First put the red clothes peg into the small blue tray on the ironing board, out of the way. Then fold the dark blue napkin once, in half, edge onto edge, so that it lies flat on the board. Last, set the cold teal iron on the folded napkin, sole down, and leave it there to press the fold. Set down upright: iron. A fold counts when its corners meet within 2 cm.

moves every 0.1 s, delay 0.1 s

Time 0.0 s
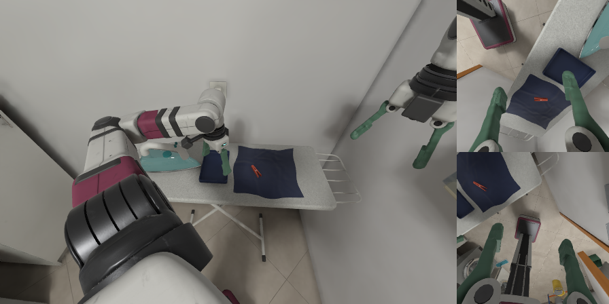C545 R581564317500600500566500425100e570528260 L488610348500600500434500575100e428566333

hold
L501500500
L504501503501499497500
L510503507502497493500
L516505512504495489500
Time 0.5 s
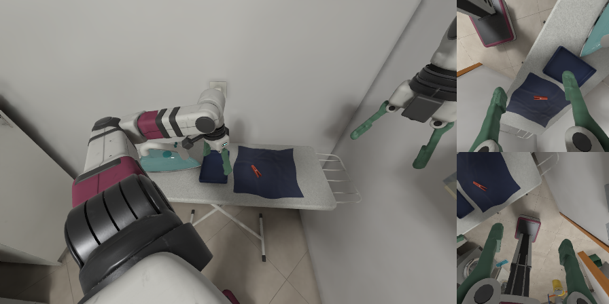C545 R581564317500600500566500425100e570527260 L489611349503600501433501574100e428567333

L521505518506493486500
L525504524508492482500
L527502529510492479500
L527499533513491476500
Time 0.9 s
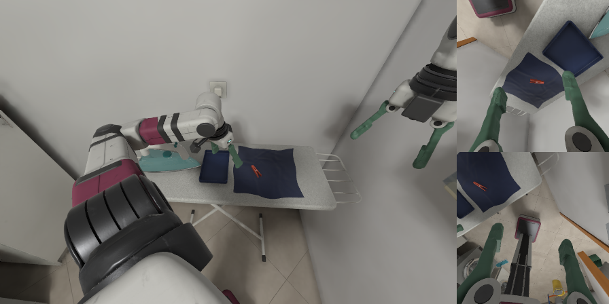C545 R581564317500600500566500425100e570527260 L499613358525596511427511567100e427571331

L525494537515492474500
L522489538518494474500
L516484536520495475500
L511481531522497476500
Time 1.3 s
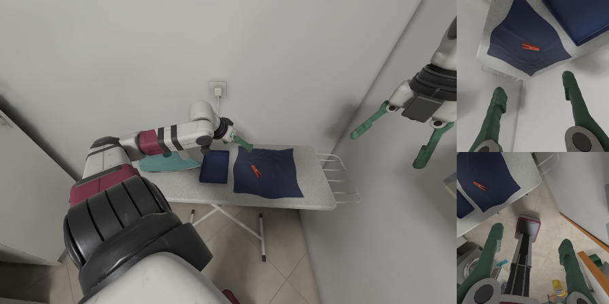C545 R581564317500600500566500425100e570527260 L509610374555576535426524563100e425577327

L507479523523500478500
L503478514523503481500
L498479506524506485500
L495482499525508489500
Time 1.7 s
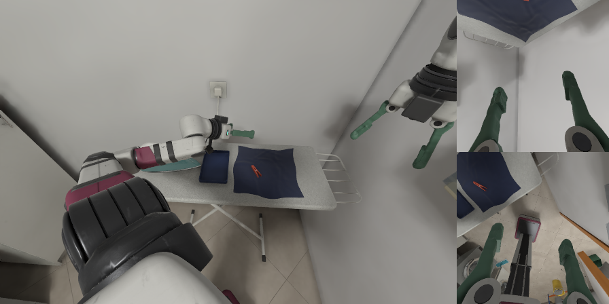C545 R581564317500600500566500425100e570527260 L511599383576537554437520575100e419584318

L495487492523510494500
L497493486521512497500
L498499481518513499500
L498503479514512501500
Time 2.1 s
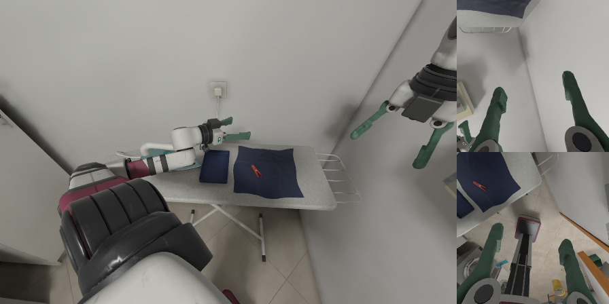C545 R581564317500600500566500425100e570527260 L509596379585518550449501586100e416586313

L498505480510511501500
L498506483507509501500
L499505488505506502500
L499503494502503501500
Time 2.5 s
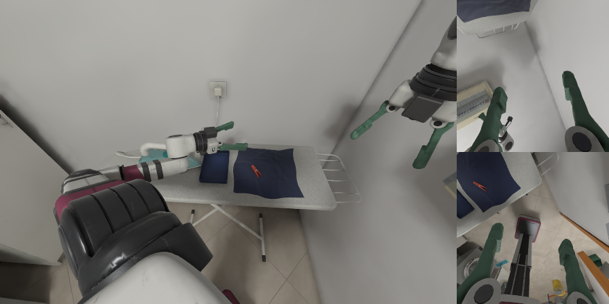C545 R581564317500600500566500425100e570527260 L509598371591514539463487592100e414587309

L500500498
L500499499500501500500
hold
L500500500
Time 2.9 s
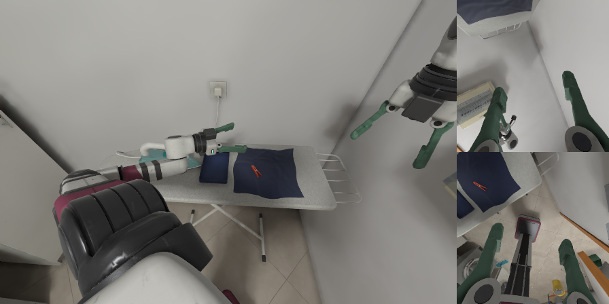C545 R581564317500600500566500425100e570527260 L508599370592514537465486592100e413587308

hold
L502498500502501500500
L506494500505502500500
L509491499508504499500
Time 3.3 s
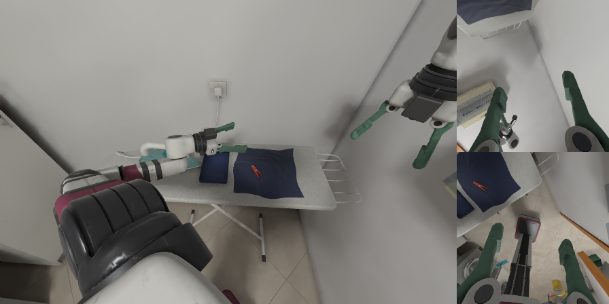C545 R581564317500600500566500425100e570527260 L509598370592513536466484593100e413587309

L513488498511506500500
L517486497515508500500
L520486496518510501500
L523488494520512503500
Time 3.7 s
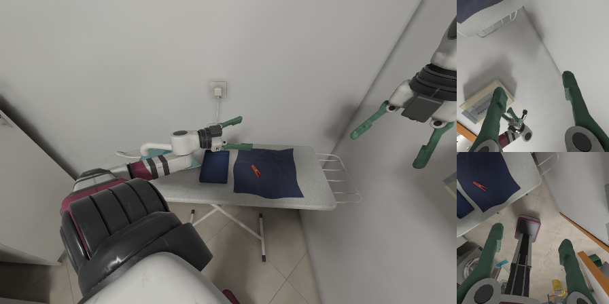C545 R581564317500600500566500425100e570527260 L515593369596506529475466591100e417590312

L526492492521514505500
L527498492522514507500
L528504493523515510500
L529511495523515514500
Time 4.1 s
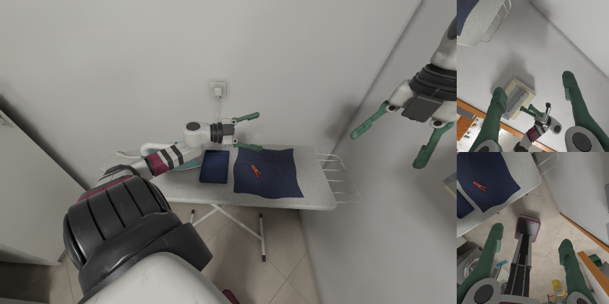C545 R581564317500600500566500425100e570527260 L527590366599508511497436577100e427594318

L528518498522514517500
L525524503520513520500
L522528508517511524500
L518530513515509526500
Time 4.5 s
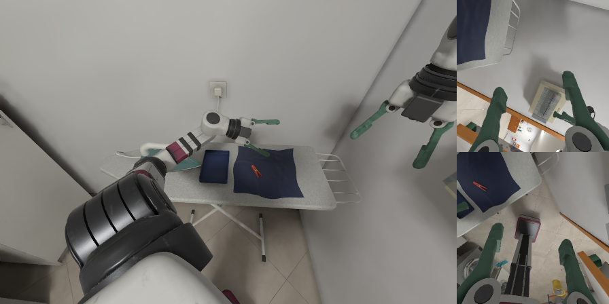C545 R581564317500600500566500425100e570527260 L539599366594533496530419551100e443595327

L512529518513507528500
L507527520510505529500
L502522521508503530500
L497517520506501530500
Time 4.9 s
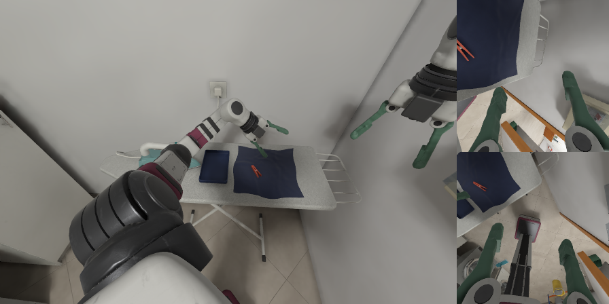C545 R581564317500600500566500425100e570527260 L544612374573568496566432532100e460591335

L492511518504499529500
L489505515502497527500
L487499511501496525500
L486495508500496523500
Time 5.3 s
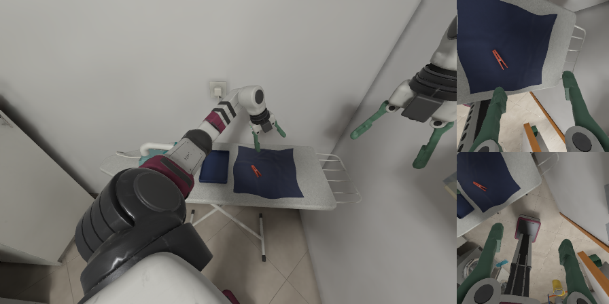C545 R581564317500600500566500425100e570527260 L541616381539592500587463531100e476582341

L486492505500496521500
L488490503500496518500
L490490501499496515500
L492491500499496512500
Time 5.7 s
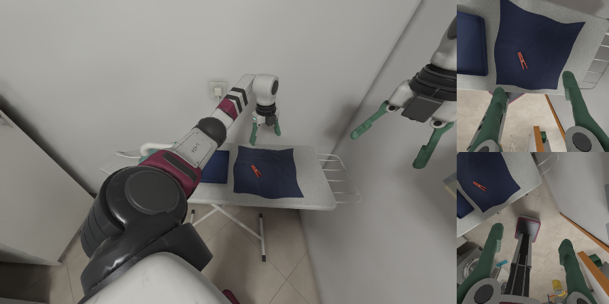C545 R581564317500600500566500425100e570527260 L535612383511599501592490537100e486573342

L494493500500497508500
L496496500500499504500
L498498500500500502500
hold
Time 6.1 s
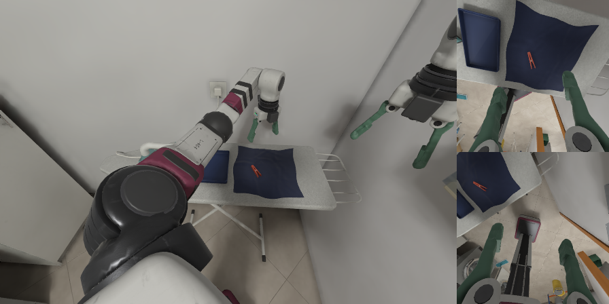C545 R581564317500600500566500425100e570527260 L533610383500600500592500540100e490569343

hold
hold
R500501499 L500502499
R500505499e501507500 L500506499e500506500
R500512500e499510500 L500512500e500512500
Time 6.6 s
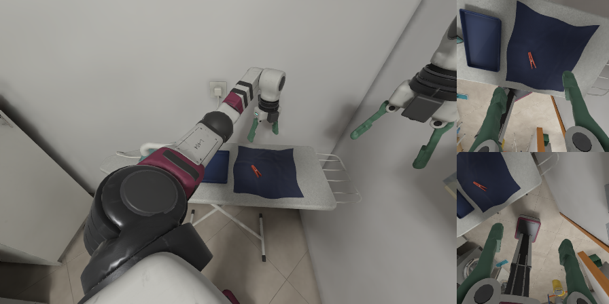C545 R581564316500600500566500425100e570528260 L533610383500600500592500540100e491569343

R500518500e500518500 L500517500e500517500
R500523500e503528501 L500522500e500521500
R500525500e503528501 L500525500e500523500
R500523500e501524500 L501524500e500522500
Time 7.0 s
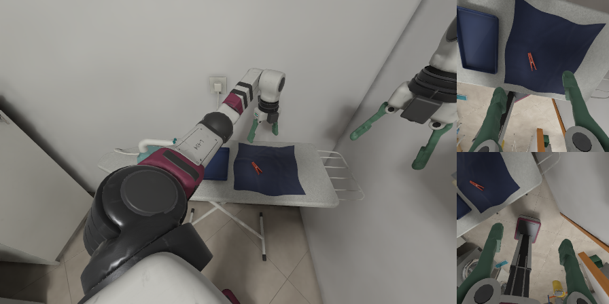C545 R581565317500600500566500425100e571530261 L533611383500600500592500540100e491569343

R500521499e500521500 L501521500e500521500
R500522499e500522500 L500520500e500521500
R500523499e500523500 L499522500e499522500
R500521499e500522500 L500522500e499522500
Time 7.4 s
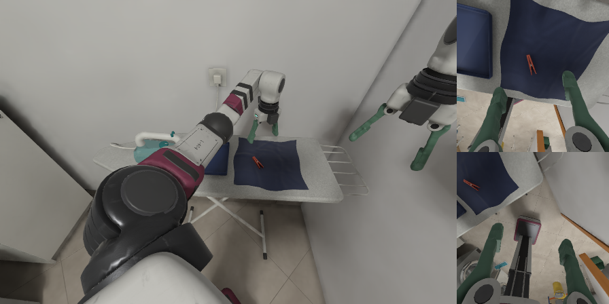C545 R581565317500600500566500425100e571530261 L533611383500600500592500540100e491569342

R500521500e500521500 L500522500e500522500
R500521500e500521500 L500521499e500521500
R500521499e500521500 L500520499e500521500
R500521499e500521500 L500520500e500521500
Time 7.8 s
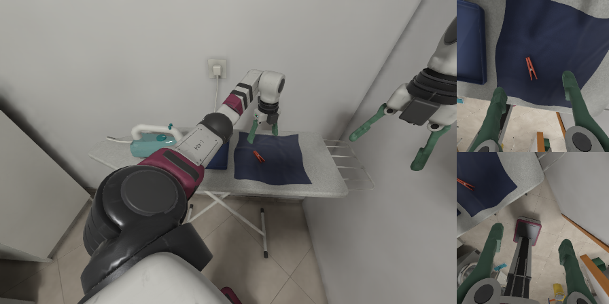C545 R581565317500600500566500425100e571530260 L533612383500600500592500540100e491569342

R500520499e500521500 L500520500e500521500
R500516500e497514499 L500517500e500520501
R499511500e496506499 L500511500e500514501
Re498502500
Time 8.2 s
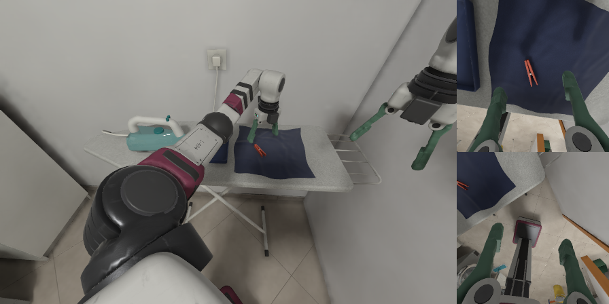C545 R581564316500600500566500425100e570529260 L533611383500600500592500540100e491569342

hold
hold
hold
hold
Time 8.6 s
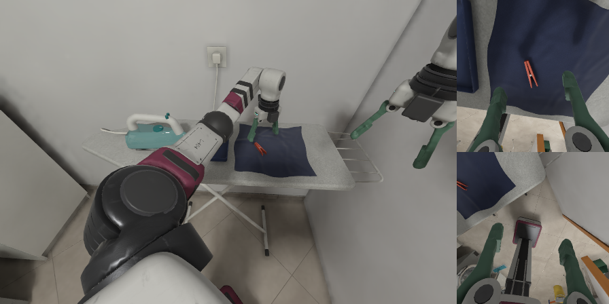C545 R581563317500600500566500425100e570528260 L533610383500600500592500540100e491568343

L499511499500499500460
L497521498500498500460
L497524498500499500460
L498523499
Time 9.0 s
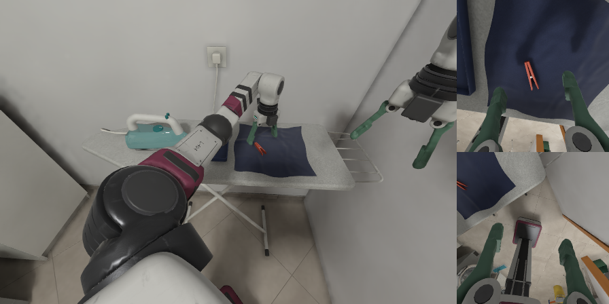C545 R580564317500600500566500425100e570528260 L532616383500600500591500542098e489573342

L499521499500500500460
L500517500500500500464
L500510500
hold
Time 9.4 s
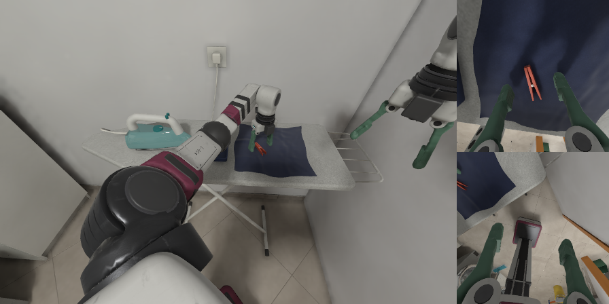C545 R580564317500600500566500425100e570528260 L532624383500600499591501542064e489575341

L500500499
hold
hold
L500500500
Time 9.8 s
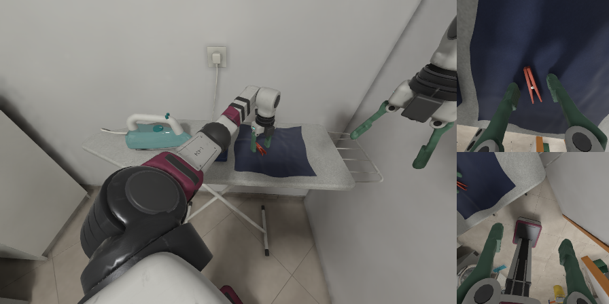C545 R580564317500600500566500425100e570528260 L532624383500600500591500542050e489576341

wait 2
L500500500
L500502500
L500503500
L500504500
L500505500
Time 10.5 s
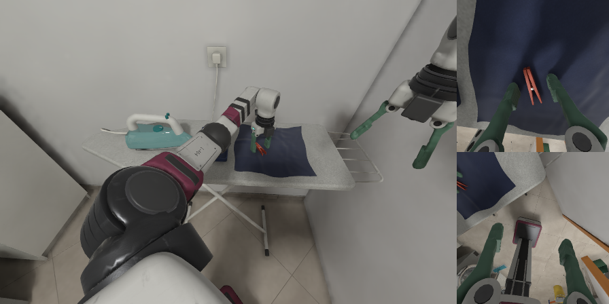C545 R581564317500600500566500425100e570528260 L532625383500600500591500542050e489576341

L500500500
hold
hold
L500500500
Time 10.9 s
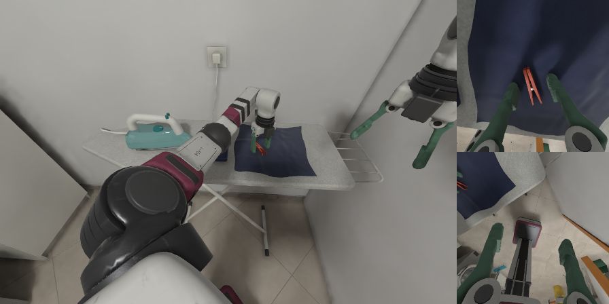C545 R580564317500600500566500425100e570528260 L532625383500600500591500541050e490576341

hold
hold
hold
L500499500500500500460
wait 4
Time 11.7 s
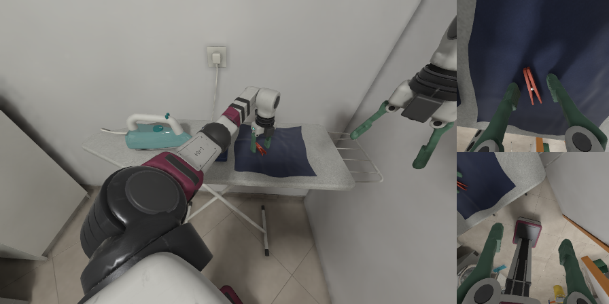C545 R580564317500600500566500425100e570528260 L532625383500600500591500542050e489576341

hold
hold
hold
hold
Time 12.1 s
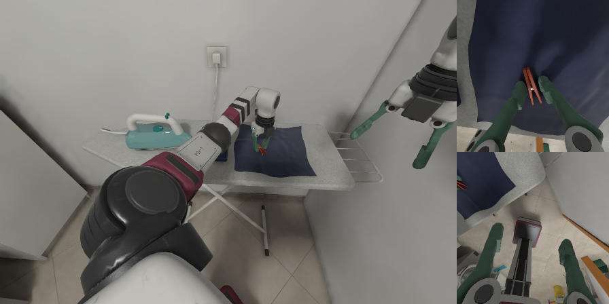C545 R580564317500600500566500425100e570528260 L532625383500600500591500542015e489576341

hold
hold
L500500499500500500496
L500500499500500500505
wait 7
R503499504504499500500 L498490500500498499500
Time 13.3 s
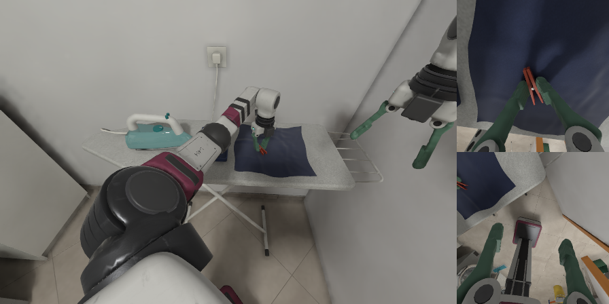C545 R580564317500600500566500425100e570528260 L532625383500600500591500542014e489576341

R506499508507499500500 L495479501500497499500
R509499508509499500500 L489469503500495499500
R510498508511498500500 L480465505500494499500
R510498507513498500500 L468472507500493498500
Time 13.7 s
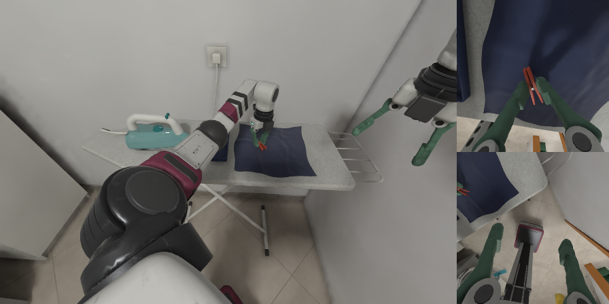C545 R583563319500600509567507426100e573532260 L529617383501600500589499546014e486574342

R509499506514498500500 L458483509500493498500
R508499504514498499500 L452492510500493500500
R509499501514498499500 L451498511499494502500
R508500497514498498500 L451500511499494502500
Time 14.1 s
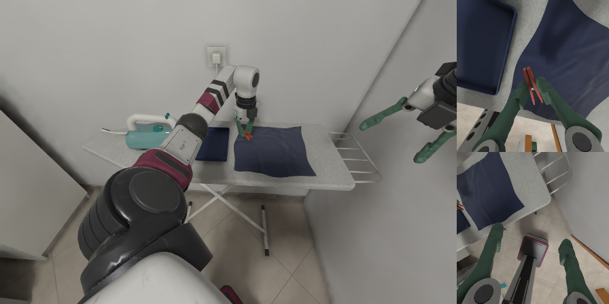C545 R587563322500596529570521431100e581544257 L512608387503600501584497555014e472571345

R508500493514498498500 L453502510499493502500
R506501489514497497500 L456509509500494502500
R502502486514497496500 L462516508500494501500
R499503483513497496500 L472517507500495500500
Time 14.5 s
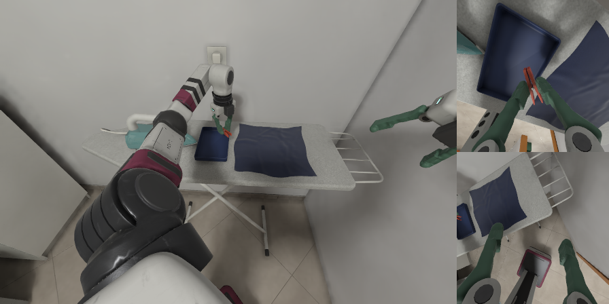C545 R590563319502587549573532440100e587559251 L492610392500600500578500563014e458569344

R497505480512497496500 L482514505
R495506477512497495500 L493508502501499501500
R492507474511496494500
R488508473510496494500
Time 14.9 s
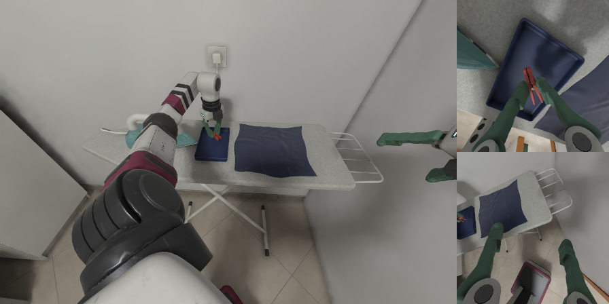C545 R588565309506573568579538451100e591578240 L483616394500600500575500566014e453570343

R486509472509496494500
R484509473508496494500
R483510474507496494500
R482510475505495495500
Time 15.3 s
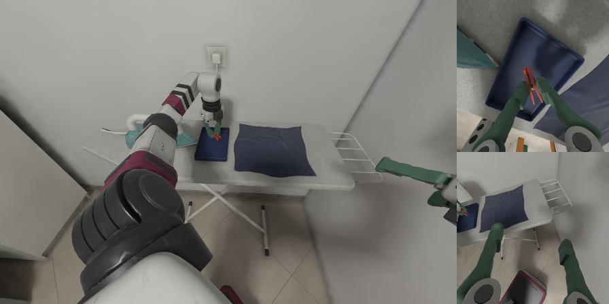C545 R583568298509563577584537460100e591587233 L483616394500600500575500566014e453570343

R483509476505495495500
R484509478504496495500
R485508481503497496500
R491505489
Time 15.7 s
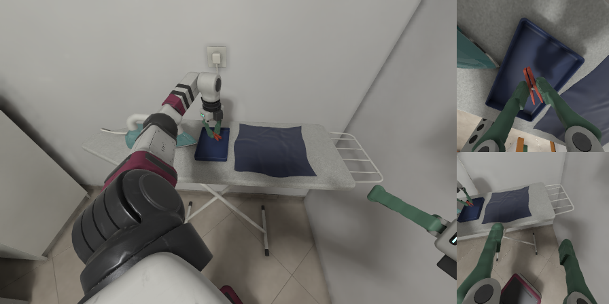C545 R574573287509555583590532469100e589597223 L483616394500600500575500566014e453570343

hold
hold
hold
hold
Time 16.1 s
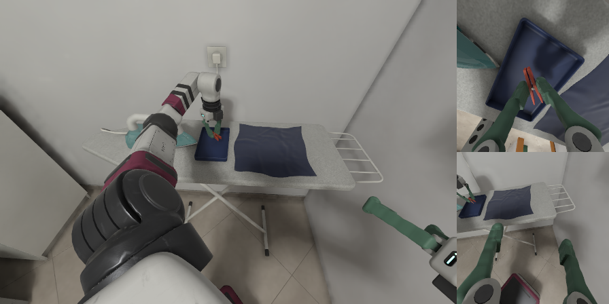C545 R573574285509555583590531470100e589597222 L483616394500600500575500566014e453570343

hold
L500505500
L501510500
L501513500499500499500
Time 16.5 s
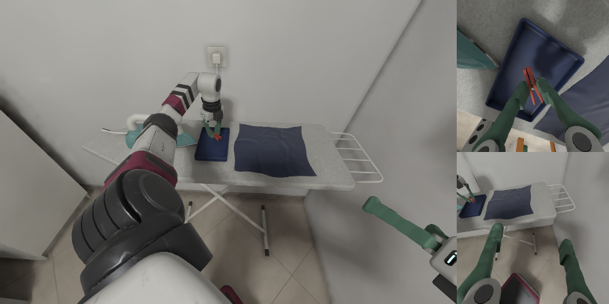C545 R573574285509555583590531470100e589597223 L483617394500600501575500566014e453571343

L501513500
L501512500
L501510500500500500518
L501506500
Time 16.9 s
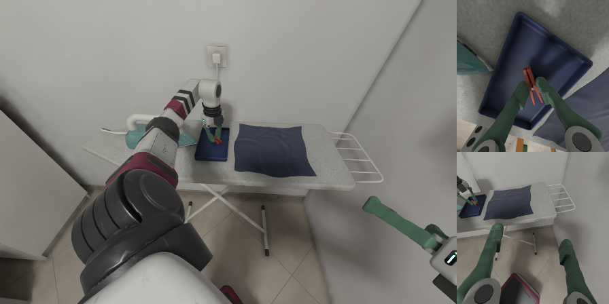C545 R573574285509555583590531470100e589597223 L484622394501600499575500566014e454573343

hold
hold
hold
hold
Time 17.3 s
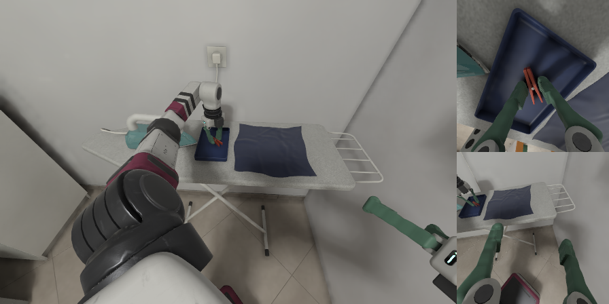C545 R573574285509555583590531470100e589597223 L484624394501600499575500566024e455574342

hold
hold
L500494500503503501500
L500487501505506502500
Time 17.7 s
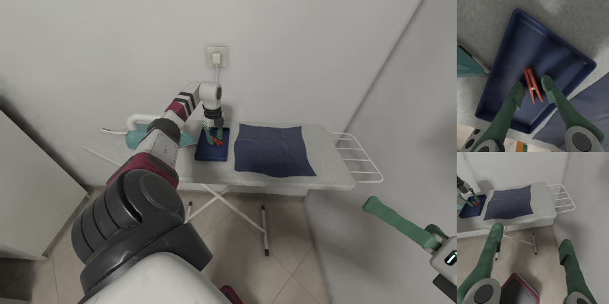C545 R573574285509555583590531470100e589597223 L484624394500600500575500566032e455574342

L501481502507509502497
L503478503509511502497
L506479505510513502500
L509482508510514503500
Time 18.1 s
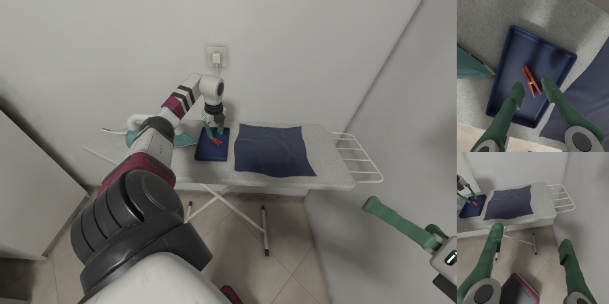C545 R573574285509555583590531470100e589597223 L485615395498599512584495554032e451572342

L513487511510514503500
L516491514510513503500
L519495516511513503500
L521498518511514503500
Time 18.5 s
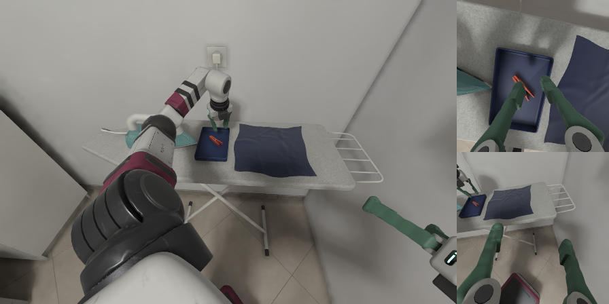C545 R573574285509555583590531470100e589597223 L491610401498596528594492534029e452571343

L523501518511514502500
L524502519511513502500
L524502519511513503500
L524502520511514503500
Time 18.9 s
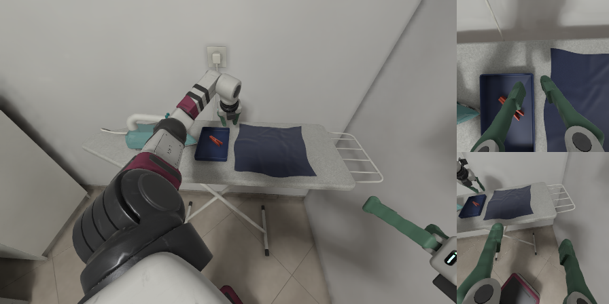C545 R573574285509555583590531470100e589597223 L501611409501590543599493513029e459574343

L524502520511514502500
L524502519511513502500
L523502517511512502500
L521501516510512502500
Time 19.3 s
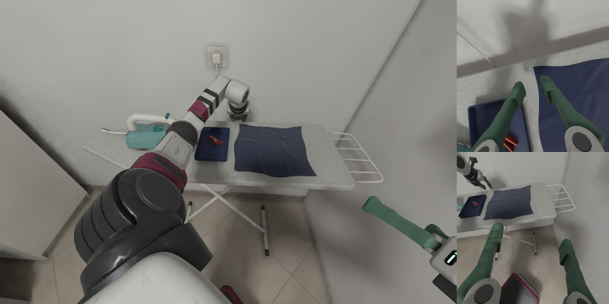C545 R573574285509555583590531470100e589597223 L511612417508582556600496491029e466576343

L516501513508509502500
L511501509505506501500
L506500504503503500500
hold
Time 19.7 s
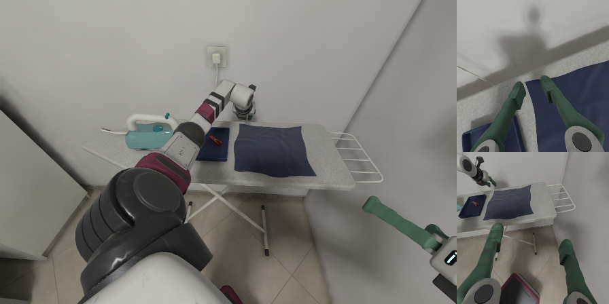C545 R573574285509555583590531470100e589597223 L518612423513577562598501479029e471577343

hold
hold
L500508506
L500516512
